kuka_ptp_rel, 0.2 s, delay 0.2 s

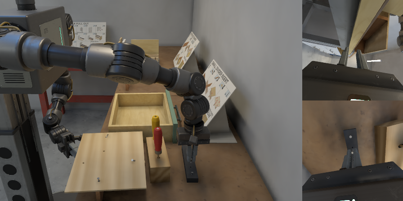R joints 88 10 -126 47 -60 22 39, 665 -237 883, 1 0 -100, -100 -9 -1, 7. L joints -10 14 -86 85 41 20 -85, 198 -97 789, 67 -74 0, 0 0 100, 24. Torso joints 805. Base. Camera 530 -995 1469, -1 91 -42, 100 2 0

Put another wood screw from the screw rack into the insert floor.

R: PTP_REL {A1 6.02, A2 3.52, A3 3.27, A4 10.25, A5 -4.12, A6 -2.06, A7 1.87}
R: GRIP(0.3)
